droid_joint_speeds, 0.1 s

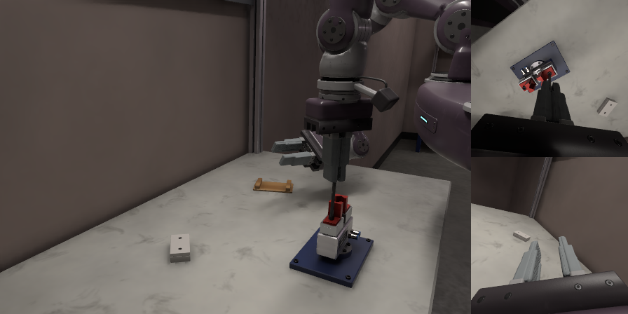R joints 24 64 48 89 -73 -99 130, 413 -115 136, 68 73 4, 61 -60 51, 32. L joints -22 13 28 131 1 8 -32, 277 100 175, -1 0 -100, 80 60 -1, 4. Torso joints 849. Base. Camera 238 702 378, 32 -90 -29, -94 -33 0

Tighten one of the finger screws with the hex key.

[0.00, 0.00, 0.00, 0.00, 0.00, 0.00, 0.00, 0.66, -0.01, -0.02, 0.05, -0.07, -0.07, 0.08, -2.15, 1.00, 0.000, 0.000, 0.000, 0.00]
